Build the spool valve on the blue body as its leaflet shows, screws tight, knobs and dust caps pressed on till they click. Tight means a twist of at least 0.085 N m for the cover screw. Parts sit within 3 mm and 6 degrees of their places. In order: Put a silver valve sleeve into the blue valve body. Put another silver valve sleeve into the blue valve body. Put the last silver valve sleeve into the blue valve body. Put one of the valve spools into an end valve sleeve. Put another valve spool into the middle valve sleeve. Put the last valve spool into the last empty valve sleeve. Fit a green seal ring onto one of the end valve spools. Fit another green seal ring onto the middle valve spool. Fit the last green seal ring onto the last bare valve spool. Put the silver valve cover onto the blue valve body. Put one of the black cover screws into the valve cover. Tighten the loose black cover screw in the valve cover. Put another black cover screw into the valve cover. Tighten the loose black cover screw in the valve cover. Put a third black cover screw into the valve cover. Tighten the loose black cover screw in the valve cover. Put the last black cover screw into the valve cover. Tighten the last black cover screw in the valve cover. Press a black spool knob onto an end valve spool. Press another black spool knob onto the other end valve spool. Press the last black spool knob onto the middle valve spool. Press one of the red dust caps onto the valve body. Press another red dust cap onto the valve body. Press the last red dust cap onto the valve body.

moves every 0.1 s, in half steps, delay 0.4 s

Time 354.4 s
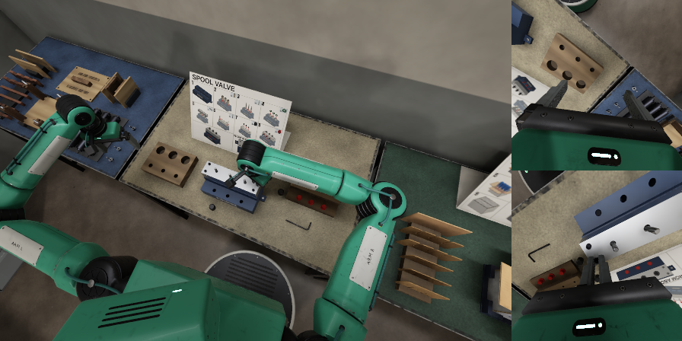C566 R487704323500600500428500570009e573660289 L367680350500600500400500494110e310650281

R501514496500534500500
R501514496500534500500
R501514496498534499500
R503514497497534501500
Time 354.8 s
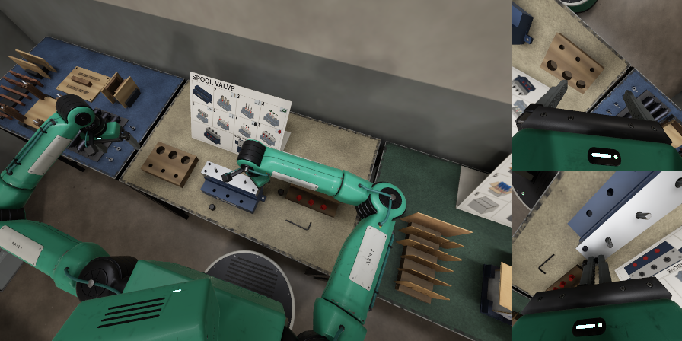C566 R487704323500600500447500585008e573661289 L367680350500600500400500494110e310650281

R503514497499534502500
R503514497500534500500
R503514497498532499515
R501508496498520499509
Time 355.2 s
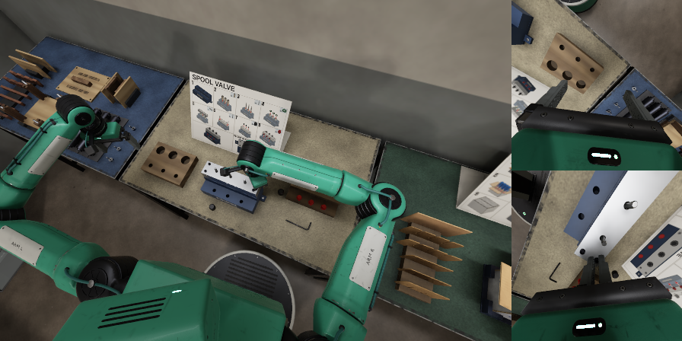C566 R487704323500600500469500595009e572661289 L367680350500600500400500494110e310650281

R501498498500508500500
R501496496
R501494496
hold
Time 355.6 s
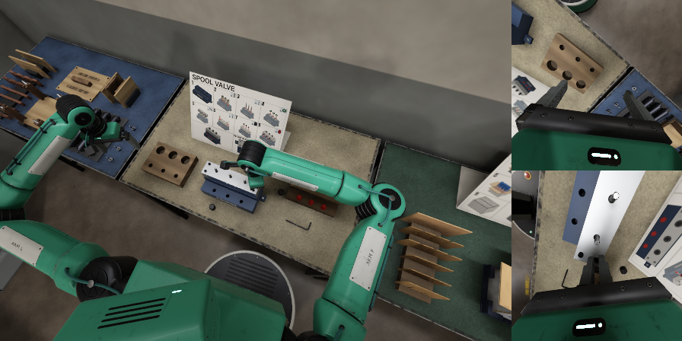C566 R487704323500600500491500600024e573662289 L367680350500600500400500494110e310650281

hold
hold
R503476497 L519508488500496500460
R510456495 L539520474500490500460
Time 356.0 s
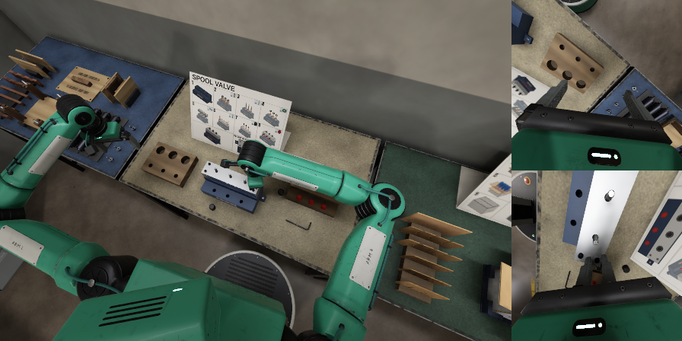C566 R487704323500600500493500600018e573662289 L367680350500600500400500494110e310650281

R536452488e529464485 L560532462500470500460
R565462479e557444465 L574540455500448500460
R591472471e575456446 L582540451500434500471e513500524
R603478467e579482435 L579536452500430500500e514496526
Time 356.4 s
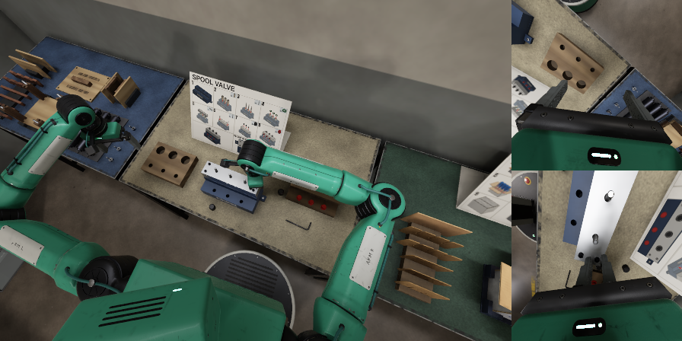C566 R487701323500600500493500600018e573659289 L370681349500600500400500492097e310650282

R606484466e577496428 L577536453500428500500e517496534
R603490467e574500425 L575538453500426500500e520500539
R603488467 L577536453501426498500e526500546
R607488464 L577536453501426498500e534500553
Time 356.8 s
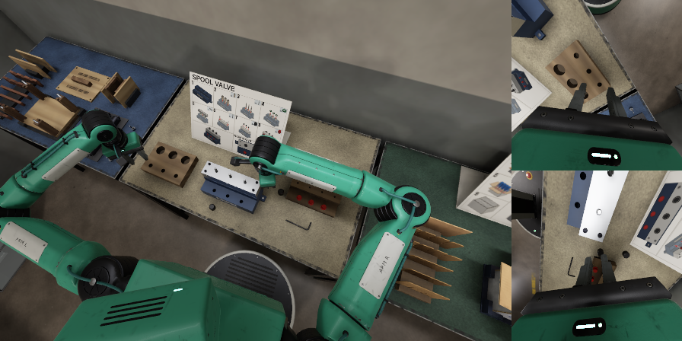C566 R502693319500600500493500600018e588651278 L385690340500600500411500455039e312650286

R608488465 L577534453498426499500
R608490467 L577532453498426499500
R605490468 L577534453500426500500
R605488468 L578534454500426500500
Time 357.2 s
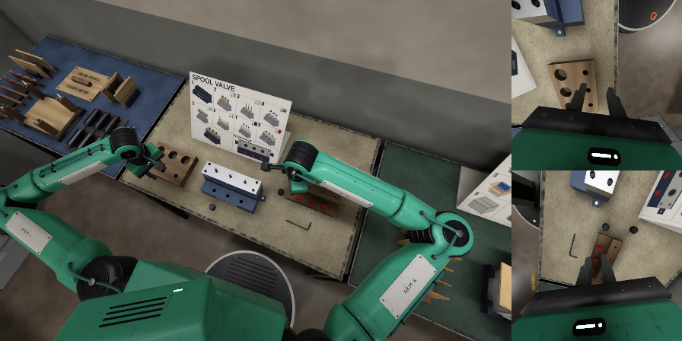C566 R524691312499600500493500600018e604651260 L401698330500600501447500415039e317650295

R606488466 L578536456500426500500
R606488466 L578536456501428498500e576516572
R604486465 L574538455501434498500e580516567
R604484465 L569542457500442500500e579526563
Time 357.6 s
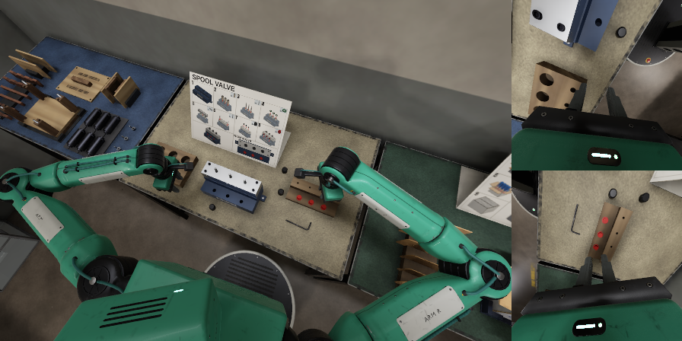C566 R547689306499600500492500600018e614651240 L418706321500600500498500400039e328652310

R603486467 L551546465498462499500e563530544
R603486467501500498540 L529546479499480497500
R601484467501500498540 L510536491
R601484467498500499540 L501524496
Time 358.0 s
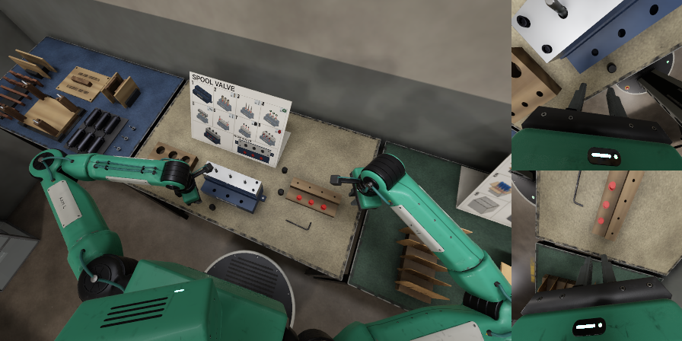C566 R570686299499600500492500600018e620651220 L434714312499600500547501412039e344656325

R603484467498500499540 L498512499
R601484469501500498540 L498506499
R589486473501500498520
R572486477
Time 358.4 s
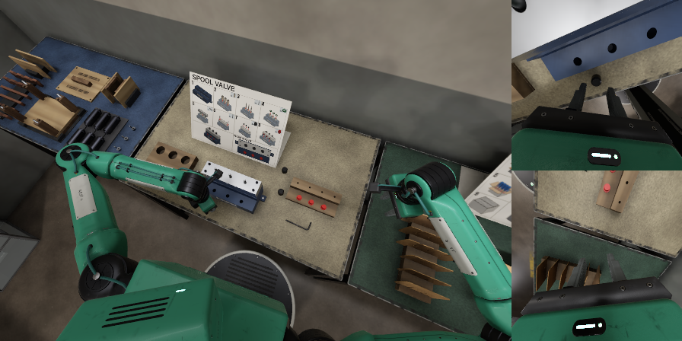C566 R592683292499600500492500600059e621651204 L440723308500600500559500419039e349661327

R548490485 L498500499
R527492491
R510496495
hold
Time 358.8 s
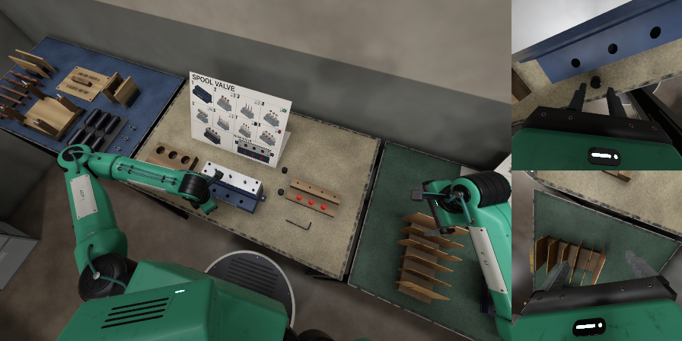C566 R613681286499600500492500600110e621651196 L440724308500600500559500419039e349661327

R498498499
hold
hold
hold
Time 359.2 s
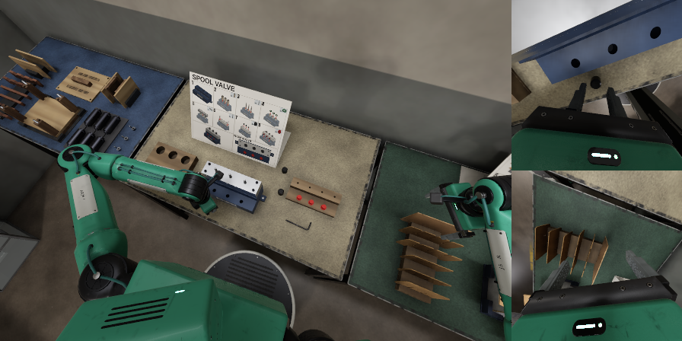C566 R619680284500600500492500600110e621651195 L440725308500600500558500419039e349662327

R496496499 L496500499
R494496500 L496500501
L496500501
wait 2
L498510499
L497524501
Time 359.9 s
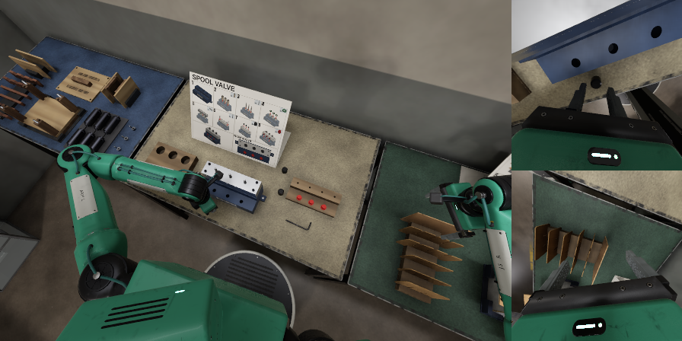C566 R618680285500600500492500600110e621651195 L440725308500600500558500419039e349662327

R498498499 L497532501
L500532500
L500526500
L498518499
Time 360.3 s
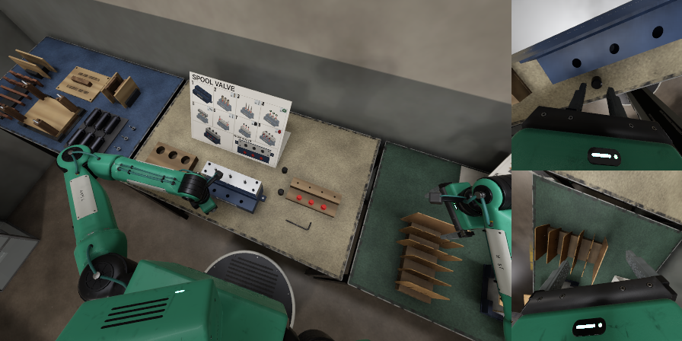C566 R618680285500600500492500600110e621651195 L440726308500600500558500419039e349663327

L497510497
hold
L498500499
L498498499500500500460
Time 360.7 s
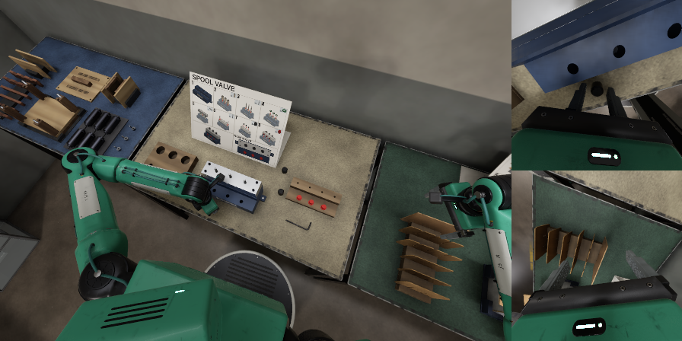C566 R618680285500600500492500600110e621651195 L440733309500600500558500419039e349666326

hold
hold
hold
L498498499
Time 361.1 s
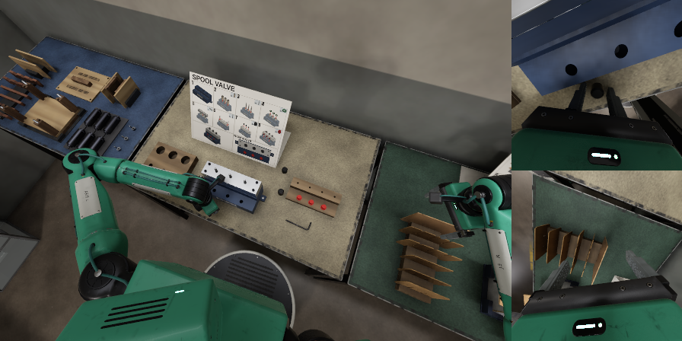C566 R618680285500600500492500600110e621651195 L440734309500600500558500419038e349666326

L498490499
L498480499
L498470499
L498468499
L498474499
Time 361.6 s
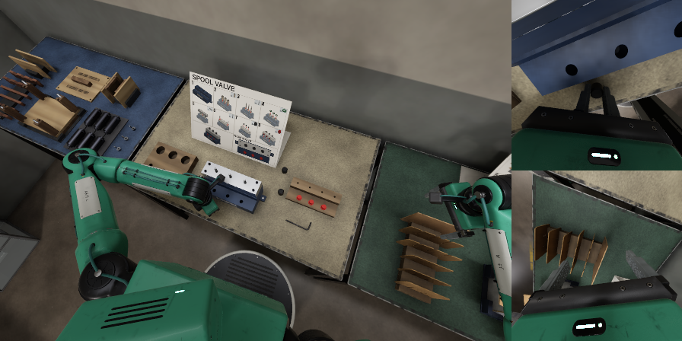C566 R618680285500600500492500600110e621651195 L440733309500600500558500419023e349666326

L498484499
hold
hold
hold
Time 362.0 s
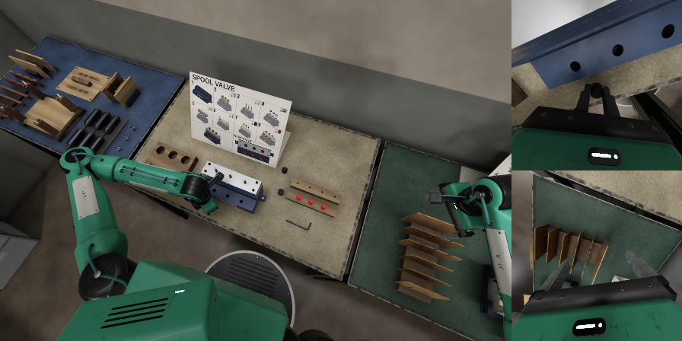C566 R618680285500600500492500600110e621651195 L440727309500600500558500419023e349663327

L515486493500498500500e524490515
L534472489500494500500
L555452490502486501500
L569440493500478500500
